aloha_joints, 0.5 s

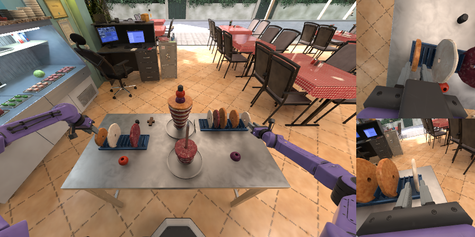R joints 62 64 89 65 94 -8 0, 694 -515 102, 93 1 -37, 1 -100 0, 23. L joints 123 60 31 74 -48 -62 18, 584 512 159, 25 0 -97, 1 -100 0, 29. Torso joints 779. Base. Head 0 45. Camera 132 0 718, 71 0 -70, 0 -100 0
[2.138, 1.044, 0.545, 1.288, -0.841, -1.076, 0.309, 0.30, 1.083, 1.112, 1.557, 1.127, 1.643, -0.136, -0.006, 0.25, 0.779, 0.000, 0.000, 0.000, 0.002, 0.781]

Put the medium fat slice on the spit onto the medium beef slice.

[2.126, 1.037, 0.546, 1.284, -0.842, -1.062, 0.306, 0.30, 1.085, 1.105, 1.552, 1.117, 1.620, -0.139, 0.021, 0.25, 0.779, 0.000, 0.000, 0.000, 0.003, 0.781]
